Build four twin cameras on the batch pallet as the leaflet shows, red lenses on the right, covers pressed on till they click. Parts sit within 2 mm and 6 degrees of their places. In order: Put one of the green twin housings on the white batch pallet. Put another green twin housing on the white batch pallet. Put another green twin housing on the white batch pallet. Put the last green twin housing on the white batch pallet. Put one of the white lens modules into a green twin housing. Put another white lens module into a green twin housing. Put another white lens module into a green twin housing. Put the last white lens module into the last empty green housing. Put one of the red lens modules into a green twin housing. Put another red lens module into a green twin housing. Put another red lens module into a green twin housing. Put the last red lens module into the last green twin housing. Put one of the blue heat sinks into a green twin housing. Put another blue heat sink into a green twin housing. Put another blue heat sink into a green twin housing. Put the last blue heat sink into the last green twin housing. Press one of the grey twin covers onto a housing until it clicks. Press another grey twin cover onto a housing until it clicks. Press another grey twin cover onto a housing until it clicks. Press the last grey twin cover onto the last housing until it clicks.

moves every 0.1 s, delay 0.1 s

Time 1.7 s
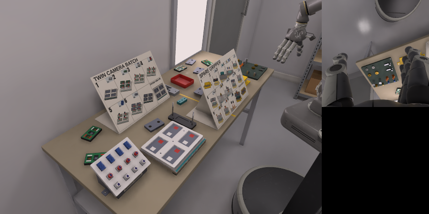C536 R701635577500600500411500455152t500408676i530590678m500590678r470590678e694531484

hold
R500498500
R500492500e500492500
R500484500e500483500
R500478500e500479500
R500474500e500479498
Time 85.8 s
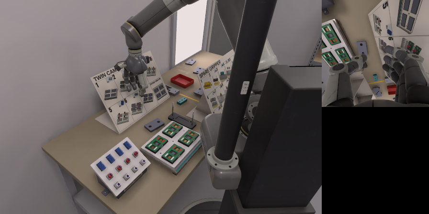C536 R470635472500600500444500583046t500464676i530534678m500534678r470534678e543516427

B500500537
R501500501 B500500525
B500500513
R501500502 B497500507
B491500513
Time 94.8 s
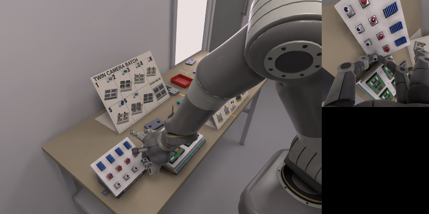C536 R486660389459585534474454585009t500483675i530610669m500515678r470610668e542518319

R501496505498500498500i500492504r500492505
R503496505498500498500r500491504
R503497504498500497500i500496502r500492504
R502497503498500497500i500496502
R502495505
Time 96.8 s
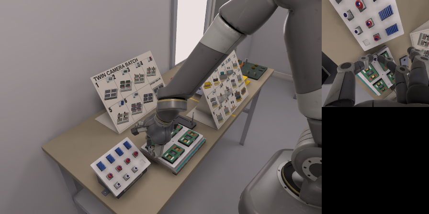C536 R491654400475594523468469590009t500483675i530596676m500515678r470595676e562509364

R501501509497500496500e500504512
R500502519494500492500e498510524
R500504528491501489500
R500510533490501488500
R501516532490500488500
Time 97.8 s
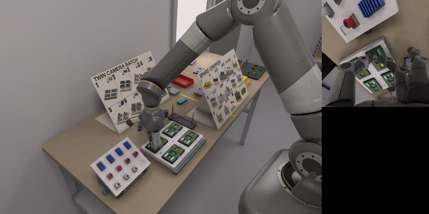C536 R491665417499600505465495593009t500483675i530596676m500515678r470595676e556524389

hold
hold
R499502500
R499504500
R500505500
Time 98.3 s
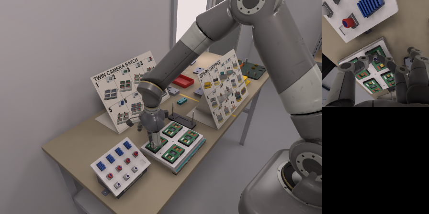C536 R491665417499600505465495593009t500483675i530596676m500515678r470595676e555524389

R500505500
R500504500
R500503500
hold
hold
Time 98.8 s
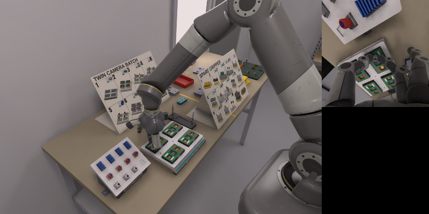C536 R491667417499600505464495593009t500483675i530596676m500515678r470595676e554525389

hold
Rt500504499m500494498
R501499500t500499500m500499500
Rt500498500m500501500
R500500500t500497500m500503500
Rt500497500m500504500
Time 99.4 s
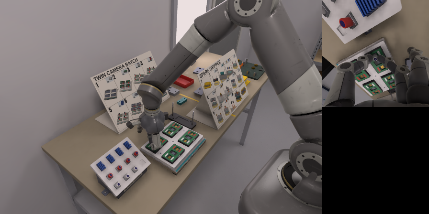C536 R491667417499600505465495593012t500481676i530596676m500516678r470595676e554525389

Rt500495500i500508496m500506500r500509496
Rt500494500i500517491r500517491
Rt500494500i500521487r500520488
R500496500t500495500i500519487r500520486
R500486499i500511491
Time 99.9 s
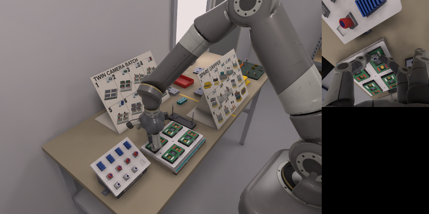C536 R491667417499600505465495593024t500475676i530613666m500522678r470611667e554525389

R499477491502500502500t500500501i500510492r500510492
R496476475505500507500t500502500i500505496
R493480462508500510500i500505496
R493486461509500511500
R494492466509499511500i500502498r500501499e505482463
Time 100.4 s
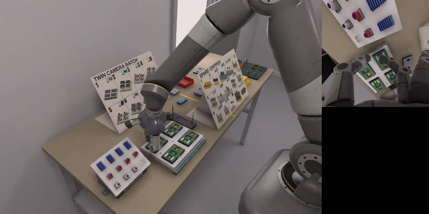C536 R489656406487598514466482592025t500474676i530623659m500522678r470624658e559515377

R496497475507499509500
R497499483504500506500
R497499487503500504500
R498499489503500504500
R498499489503500504500
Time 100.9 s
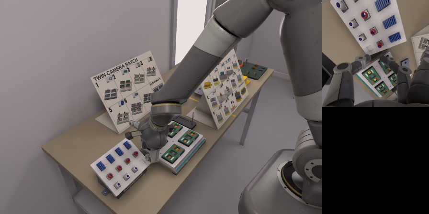C536 R487655395474594524468468589024t500475676i530625657m500522678r470624657e559509361

R498499488503500504500
R498499489503500504500
R499499491502500503500
R499500493501500502500
R498500495501500501500
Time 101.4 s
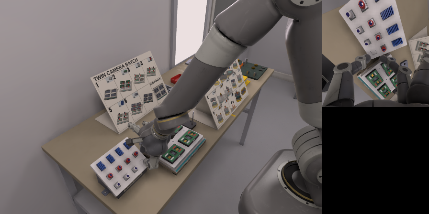C536 R486654389468591528470463588024t500475676i530625657m500522678r470625657e557508349

R498501495501500501500
R499502495501500501500
R499501494502500501500
R499499494502500502500e491505464
R499501493e488508460
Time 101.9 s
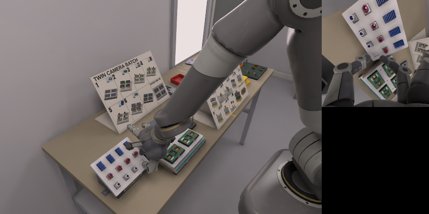C536 R485655387466589529471460587024t500475676i530625657m500522678r470625657e554509340

R500504494e485512458
R500503495501501501500e485515454
R497497495502500502500e490516451
R496493495502500503500e496514458
R497496494502500502500
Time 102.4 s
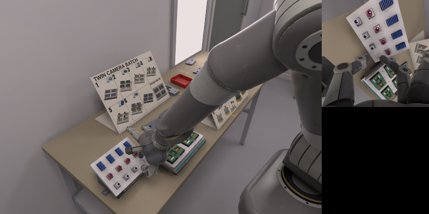C536 R484655383463588531472458586024t500475676i530625657m500522678r470625657e547515316

R498500495502500502500
R498501495
R496504495502500501500
R492511497502500502500
R492512498
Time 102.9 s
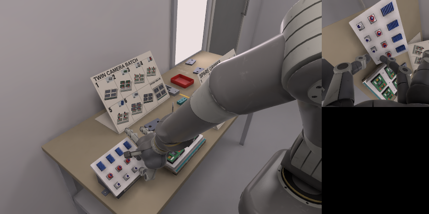C536 R482656380461586534474454585024t500475676i530625657m500522678r470625657e546520305

hold
hold
R501499500
hold
hold
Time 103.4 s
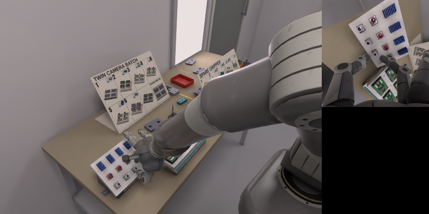C536 R481658380460585534474454585024t500475676i530625657m500522678r470625657e542525301

hold
hold
R498506503
R496512505
R495512505
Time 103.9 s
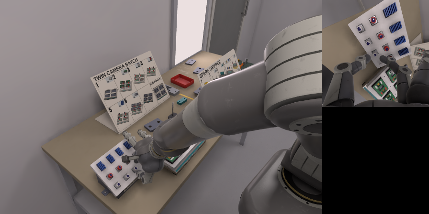C536 R480660381460585534474454585024t500475676i530625657m500522678r470625657e541526300

R495509503
R497506503
R498505503
hold
hold
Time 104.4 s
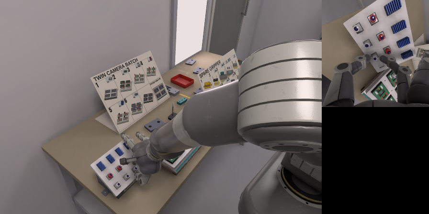C536 R478664382460585534474454585024t500475676i530625657m500522678r470625657e535532299

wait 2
Rt500504500m500496500
Rt500505500m500495500
Rm500495500
Rt500505500m500495500
Rt500505500m500495500
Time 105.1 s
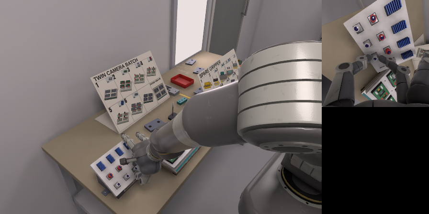C536 R478664382460585534474454585016t500479676i530625657m500518678r470625657e535532299

Rt500505500m500495500
Rt500501500m500499500
Rt500503498i500498502m500494497r500498502
Rt500506497i500493506m500489495r500493506
Rt500508496m500486494
Rt500508497i500493506m500488495r500492506
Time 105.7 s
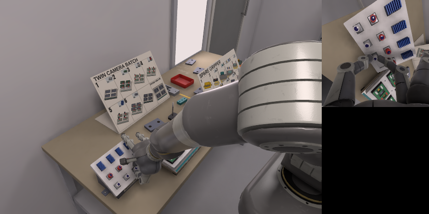C536 R478664382460585534474454585010t500481676i530624658m500515678r470624658e535532299

Ri500492506m500488495r500492506
Ri500492506r500492506
Ri500492506r500492505
Ri500492505r500492505
R501498499r500492505
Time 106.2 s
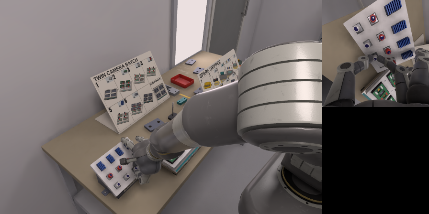C536 R478664382460585534474454585009t500482675i530611668m500514678r470611668e535532299

R505490496i500498501r500492505e511491498
R510481495i500496502r500492505
R516479505499500498500i500495503r500494503
R520482517497500496500
R520487527496500495500e514473546
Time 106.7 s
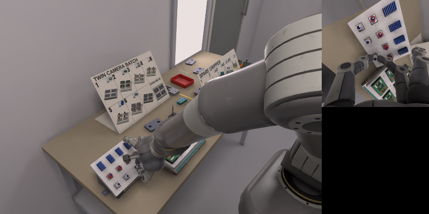C536 R482657382461585534474454585009t500482675i530603673m500514678r470599675e542524303

R517494533495500494500i500498501r500498501e498491531
R516500536495501493500e486504522
R517502542494501491500e477511520
R520501548492500490500e471516523
R522502550491500489500
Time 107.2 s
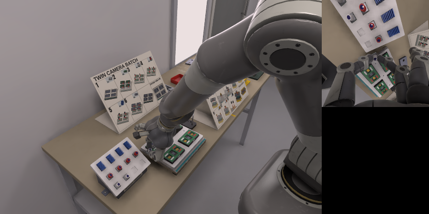C536 R492654400471592526469466589009t500482675i530600675m500514678r470596676e540519320

R522502550492501489500
R519501544493501491500
R515501534495500493500e480519526
R512501528496500494500e476526514
R511502528497500495500e468539508
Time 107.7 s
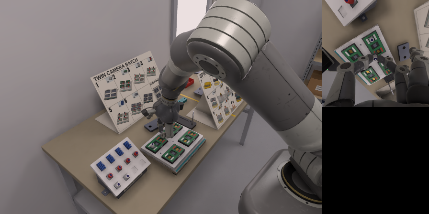C536 R503655424489599512465485593009t500482675i530600675m500514678r470596676e526530337

R512506532497500495500e466547513
R514511535496500495500e469550521
R511517527497501497500e477543520
R505522513499501499500
R501516503500500500500
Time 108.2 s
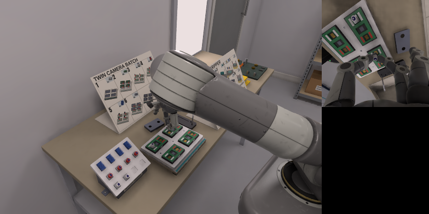C536 R510660440498600505465495593009t500482675i530600675m500514678r470596676e510553345

R500506501
hold
hold
R500502499
R501504500
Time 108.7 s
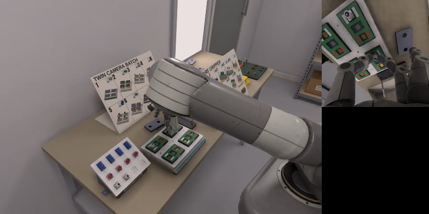C536 R510665441498600505465495593009t500482675i530600675m500514678r470596676e508556347

R501505500
R500505500
R500504500
R500503500
hold
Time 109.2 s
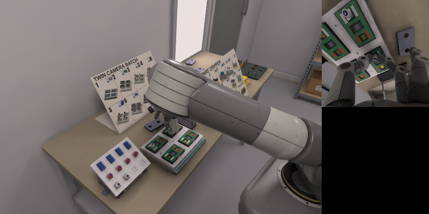C536 R510667441498600505465495593009t500482675i530600675m500514678r470596676e508557348

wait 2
Rt500504499m500494498
R500499500t500501500m500499500
Rt500498500m500501500
Rt500497500m500503500
Rt500496500m500503500
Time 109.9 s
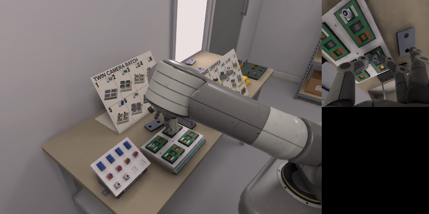C536 R510667441498600505465495593012t500481676i530600675m500516678r470596676e508557348

Rt500495500i500507496m500506500r500508496
Ri500514491r500517490
Ri500515490r500521487
R500497500i500514490r500519487
R501486499i500513490r500513490
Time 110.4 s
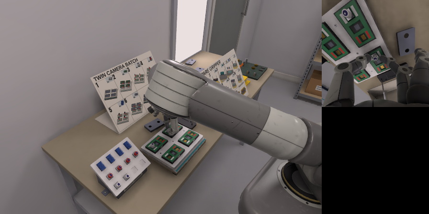C536 R510667441498600505465495593022t500476676i530611668m500522678r470610668e508557348

R499476494501500500500i500510492r500508493e502492485
R493475485502500502500e499499471
R493485486e498502477
Rr500502499
R500501501i500501499
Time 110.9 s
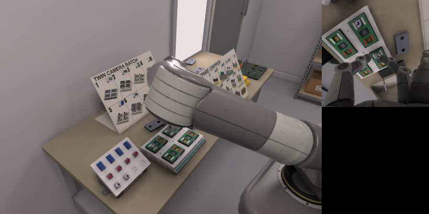C536 R508657436497600508465492593023t500476676i530624658m500522678r470624658e508555339

hold
hold
hold
hold
hold
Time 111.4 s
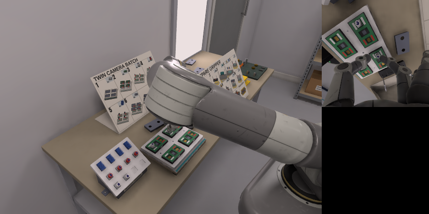C536 R508658437497600507465492593023t500476676i530625657m500522678r470625657e508555339

R501501500
hold
hold
hold
R498493498500494499500
R496485496500487499500
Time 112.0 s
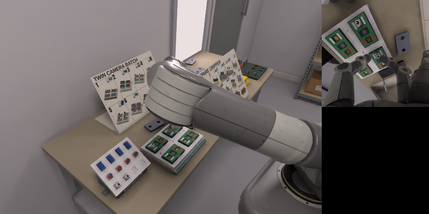C536 R508658437497600507464493593023t500476676i530625657m500522678r470625657e508556339

R494478493499481498500
R493474491498477497500
R492470490498473497500
R491468489497472498500
R492469490497479498500e509486495
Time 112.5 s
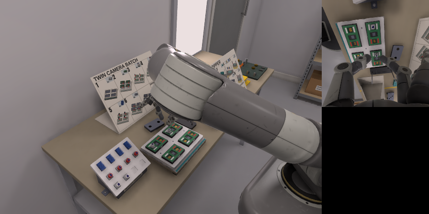C536 R504644432499600504428496570023t500476676i530625657m500522678r470625657e512549335

R493474492497488498500e507490496
R496485495498495499500
hold
R500500500
hold
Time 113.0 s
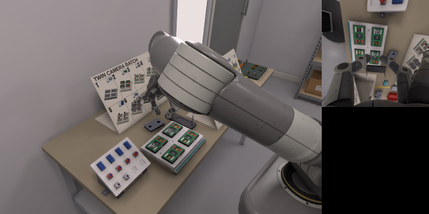C536 R502635429500600500418500557023t500476676i530625657m500522678r470625657e515543333

hold
hold
B496500500
B483500500
B467500500
B457500501
